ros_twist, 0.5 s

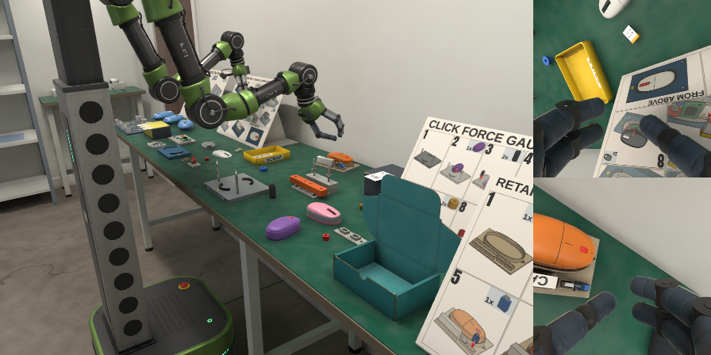R 614 -300 127, 54 -44 -71, 35 -65 67, 12, tips 0 -14 144, 12 15 146, -12 15 146. L 530 176 203, -8 -48 -87, 48 75 -46, 28, tips 0 23 145, 12 -22 146, -12 -22 146. Base. Camera -295 -1385 505, 47 81 -35, 85 -52 -5

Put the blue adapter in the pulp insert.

right_twist: {linear: {x: -0.004, y: -0.011, z: -0.029}, angular: {x: 0.64, y: -0.25, z: -1.29}}
right_gripper: {position: 0.013}
right_thumb: {thumb_x: 0.000, thumb_y: -0.003, thumb_z: 0.003}
right_index: {index_x: 0.000, index_y: 0.001, index_z: 0.002}
right_middle: {middle_x: 0.000, middle_y: 0.000, middle_z: 0.000}
left_twist: {linear: {x: 0.000, y: 0.000, z: 0.000}, angular: {x: 0.00, y: 0.00, z: 0.00}}
left_gripper: {position: 0.028}
left_thumb: {thumb_x: 0.000, thumb_y: 0.000, thumb_z: 0.000}
left_index: {index_x: 0.000, index_y: 0.000, index_z: 0.000}
left_middle: {middle_x: 0.000, middle_y: 0.000, middle_z: 0.000}
cmd_vel: {linear: {x: 0.000, y: 0.000}, angular: {z: 0.000}}
